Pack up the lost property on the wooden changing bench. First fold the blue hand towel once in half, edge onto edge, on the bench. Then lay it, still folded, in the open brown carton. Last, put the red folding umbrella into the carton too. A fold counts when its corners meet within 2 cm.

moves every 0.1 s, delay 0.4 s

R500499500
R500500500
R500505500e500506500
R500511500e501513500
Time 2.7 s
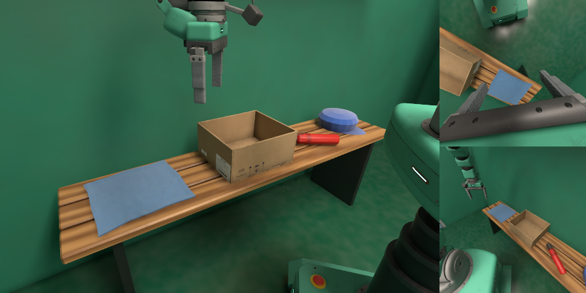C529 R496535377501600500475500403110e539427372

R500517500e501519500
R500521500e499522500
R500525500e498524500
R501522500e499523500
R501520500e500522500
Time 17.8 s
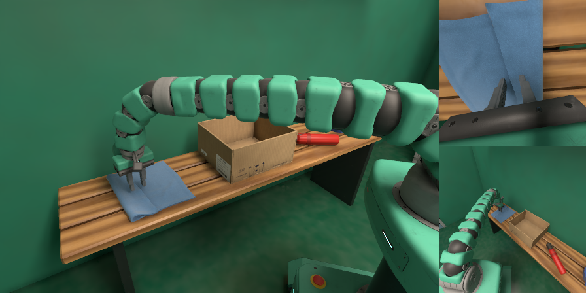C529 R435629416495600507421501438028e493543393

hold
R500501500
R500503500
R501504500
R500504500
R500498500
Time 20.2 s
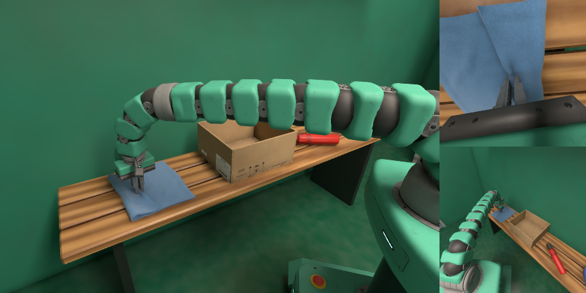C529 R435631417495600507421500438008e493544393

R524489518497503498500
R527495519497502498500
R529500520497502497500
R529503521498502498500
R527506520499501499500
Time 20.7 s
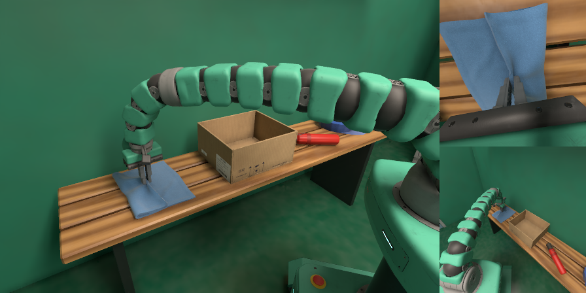C529 R444624423497600503419500441008e497533399

R525509518
R521510514
R514506511500500500516
R507503505
R503500501
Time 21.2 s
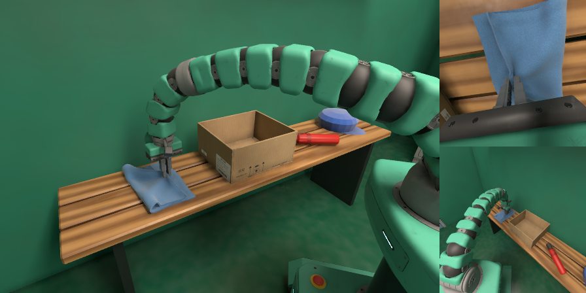C529 R458626432499600500418499443008e503528407

hold
hold
hold
R500489500
R500479500
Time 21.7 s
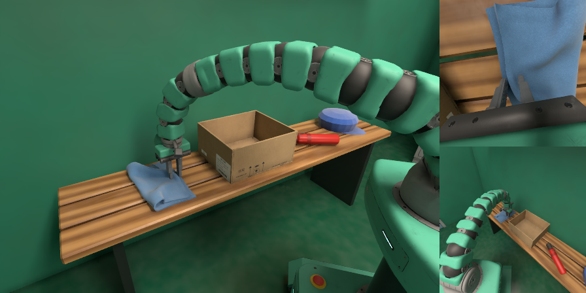C529 R463629435500600500418500443024e506528411

R500468498
R499462494500501500504
R496460487500506500500
R494463479500512499508
R493465473500515499500
R492468470499516499503
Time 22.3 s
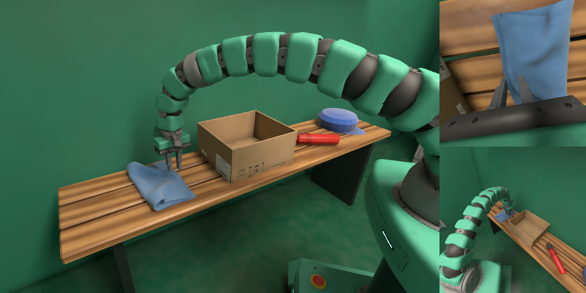C529 R463620435499600500418500443024e507522410

R492472471499515499500
R493476476500513500500
R495481482500509500500
R498487488500506500500
R499494493
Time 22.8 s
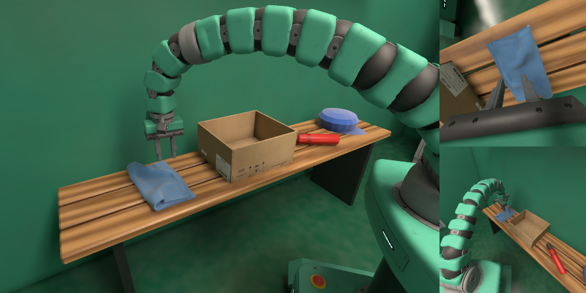C529 R459602422500600500407500464035e507507401

hold
R500499499499500499500
R501499500
hold
R498499504501496501500
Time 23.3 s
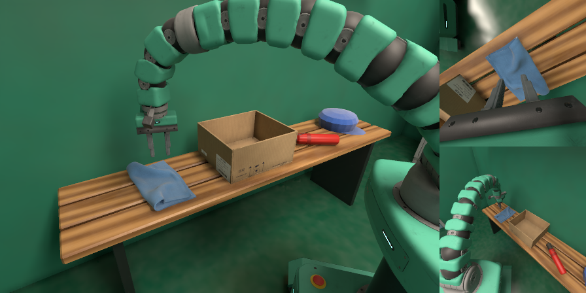C529 R457595415500600501403500476035e507501394

R496499508501492502500
R495500512502488503500
R494501516503485503500
R493501518503483504500
R493501519502483504500
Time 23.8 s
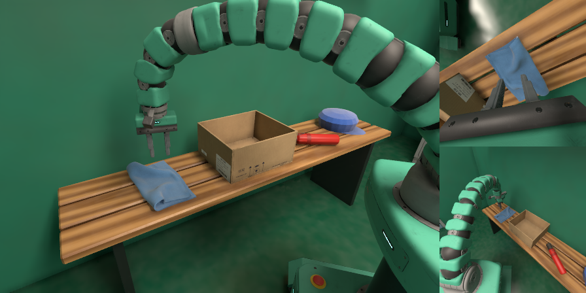C529 R457595416500600501404500472035e507502395

R492501518503482504500
R492502518503482504497
R492502518503482504500
R493502519503482504500
R492502518503482505500
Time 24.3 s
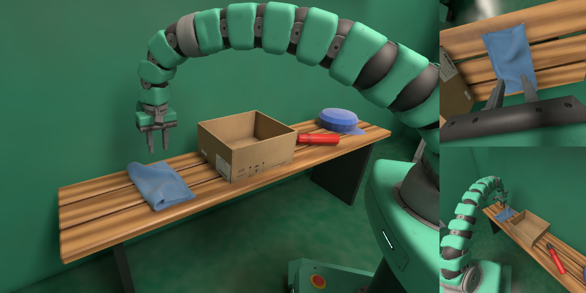C529 R453597425494600504416497446035e507505399

R493501518503483505500
R492501518503482504500
R492501518503482504500
R493501518503483504500
R493501516503483504497
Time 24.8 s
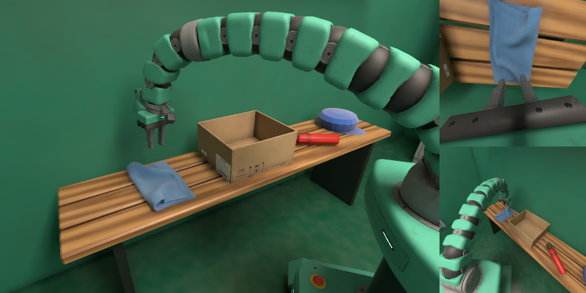C529 R449598435485599505440495420032e508509405

R493503517503482504500
R493504516502482504500
R494505514502482504500
R494507512503484504500
R494516511502489504500
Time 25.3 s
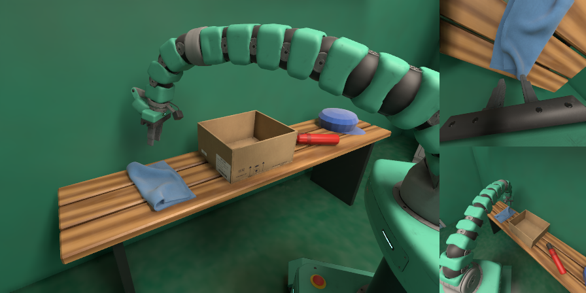C529 R444600445477597504470497405032e509514413

R495528510501494502500
R497536505500498501500
R497535501
R499530500
R500520500
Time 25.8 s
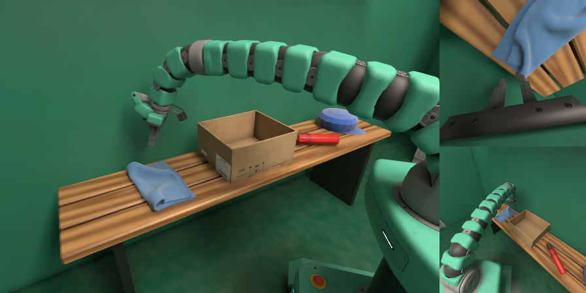C529 R441607452471596501497500400029e510524421

R500509500
hold
hold
hold
R497506500
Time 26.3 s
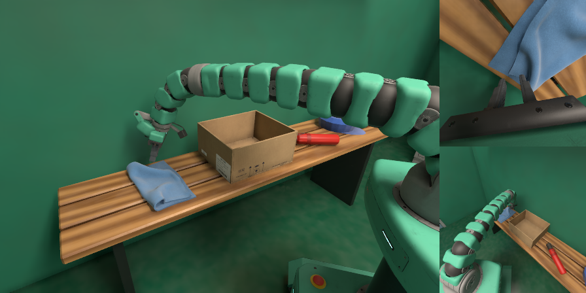C529 R440622453471596500498500400029e508539423

R494514500
R494517500
R495511501
R498507500
hold
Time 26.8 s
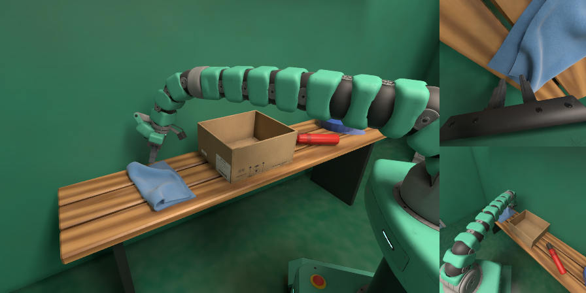C529 R439624453470595500498500400029e508541423

hold
hold
hold
hold
R500499500
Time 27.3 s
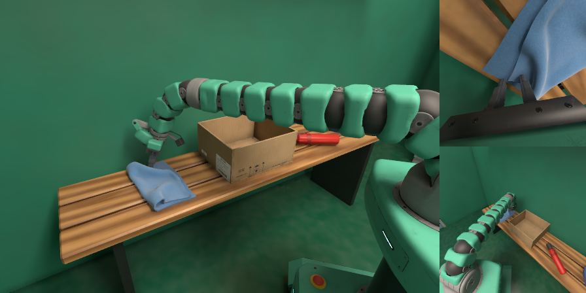C529 R437630454470596500498500400029e506551422

R500501500
R500503500
R500504500
R500505500
R500498500
hold
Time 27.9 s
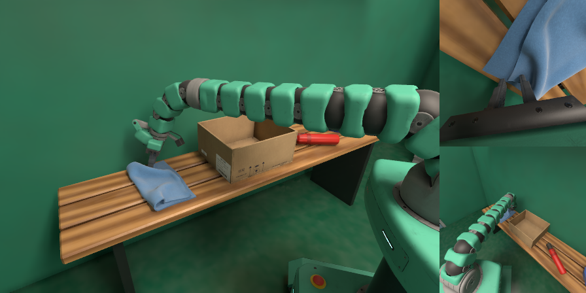C529 R437630454470595500498500400029e506552422

hold
hold
hold
hold
R501499500500500500490
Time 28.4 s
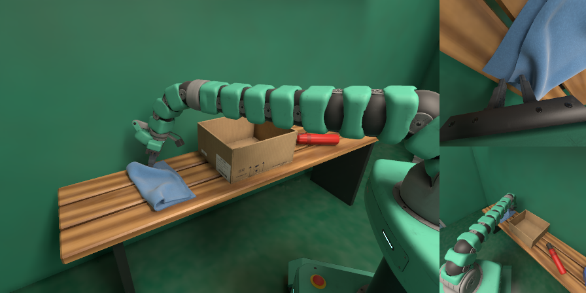C529 R437630454470595500498500400029e506552423

R501499500500500500490
R501499500500500500490
R500499500501500500491
R500499500501500501491
R500498500500500501495
hold
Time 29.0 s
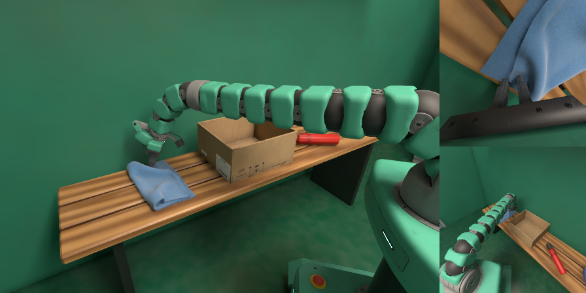C529 R437631454470595500498500400019e506552423

hold
hold
hold
hold
hold
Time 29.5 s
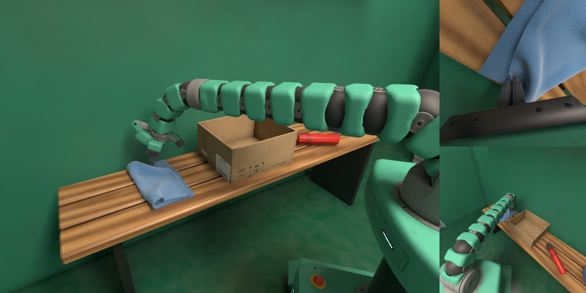C529 R437631454470595501498500400003e507551423

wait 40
R503496503502502498500
R505492506505503497500
R506491508506504497500
R508493508506504497500
R509495510506505497500
R508495510507505497500
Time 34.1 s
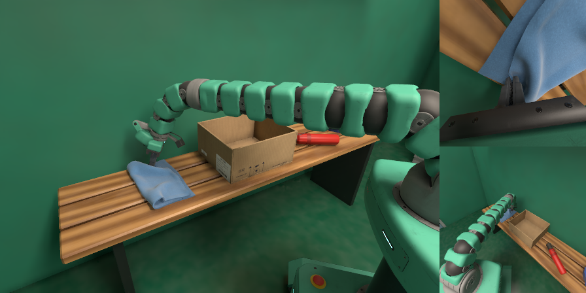C529 R437630454471596502497501400003e506550422

R510500511507505496500
R510502510507504496500
R509502509506504496500
R507501508505503497519
R504500504503502499500
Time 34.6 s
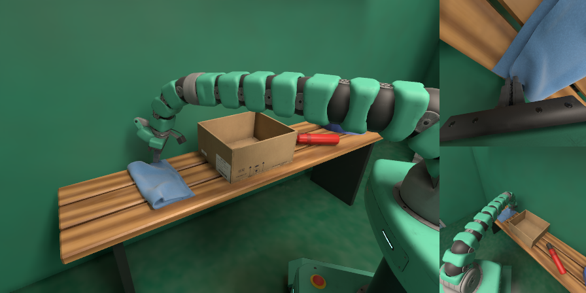C529 R441628459477596515489513401003e505543418

hold
R500498500
hold
hold
hold
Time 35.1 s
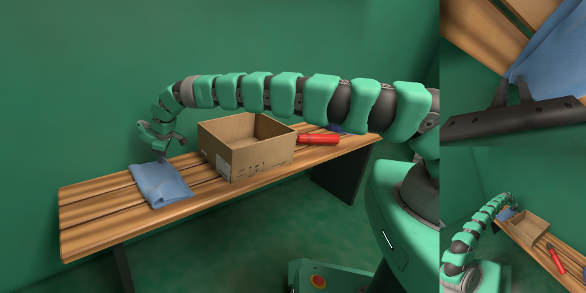C529 R446629463483595525484522404022e503544415

R501487500
R502474498
R503465493499502500500
R505463487498505499503
R505469483497511499503
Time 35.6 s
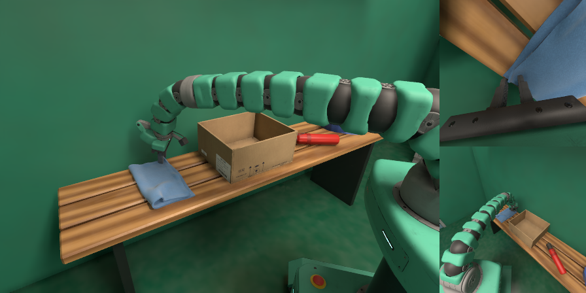C529 R446629463483595525484522404022e503544415

R505479479495516500500
R507486477494518499500
R509487475494519499500
R508489474495519499500
R507488474495519499504
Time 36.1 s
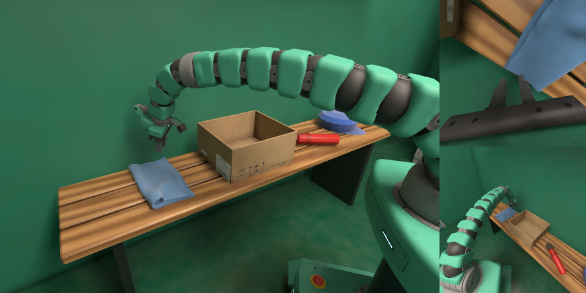C529 R447613457486596524473520406025e504528412

R506488474494518499500
R507487474494519499500
R508488474494519499500
R507489473494519499503
R507489474495519499500
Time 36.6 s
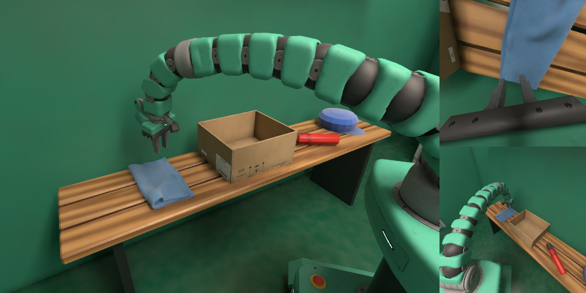C529 R451607444493598518442511419029e504519404

R508488473495519499500
R508487472494519500500
R507488473494519500503
R506489475494517499500
R506490478495515499500
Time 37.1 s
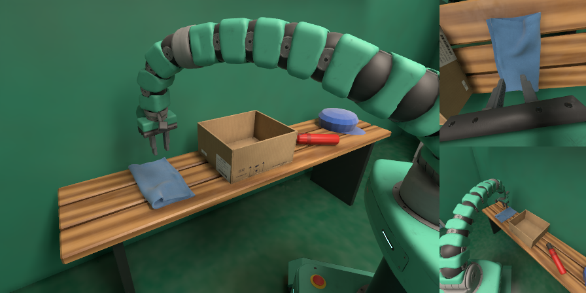C529 R454601430498599511418504443032e504512398

R505492483496512499500
R504494488497508499500
R502497494498504499500
hold
R500499500500500500500
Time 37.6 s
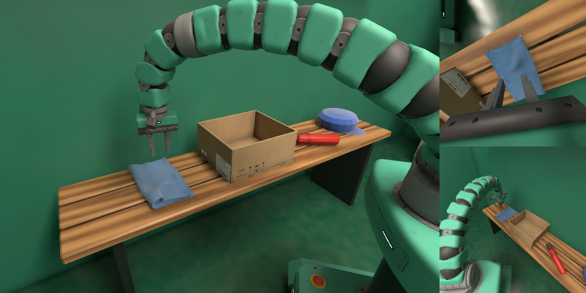C529 R457596417499600502404500471035e507504393

hold
R502500499500501500500
R507505499500504500500
R512511498500507500497
R519518497500512500500
R525523496500515500500
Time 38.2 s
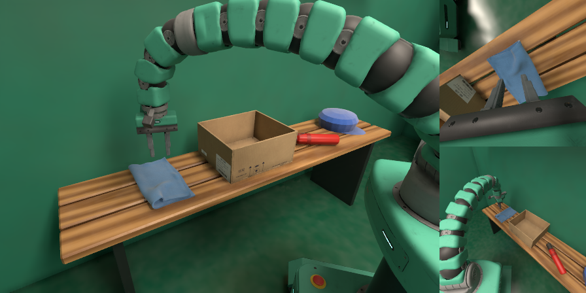C529 R457595415500600500403500476035e507503392

R528525496500517500500
R528526495500518500496
R524527496500516500500
R518527498500513500500
R512529498500508500500
